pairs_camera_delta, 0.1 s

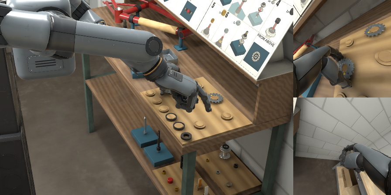R 96 36 1260, 9 83 55, 99 -1 -15, 0, tips 35 77 95, 30 110 121, 6 40 65, -13 38 60. L 95 -43 1983, -1 84 55, -64 41 -65, 79, tips 17 1 124, 28 -94 125, 6 -94 124, -13 -41 64. Base. Camera 1094, 0 -83 -56

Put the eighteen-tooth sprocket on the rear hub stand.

R: position x=+0 y=+0 z=+0 thumb thumb_x=+0 thumb_y=+0 thumb_z=+0 index index_x=+0 index_y=-1 index_z=+0 middle middle_x=+0 middle_y=+0 middle_z=+0 ring ring_x=+0 ring_y=+0 ring_z=+0 | L: position x=+0 y=+0 z=+0 grip=+7 thumb thumb_x=+0 thumb_y=+3 thumb_z=+0 index index_x=+0 index_y=-3 index_z=+0 middle middle_x=+0 middle_y=-4 middle_z=+0 ring ring_x=+0 ring_y=+1 ring_z=+2 | base forward=+0 left=+0 turn_left=+0.0
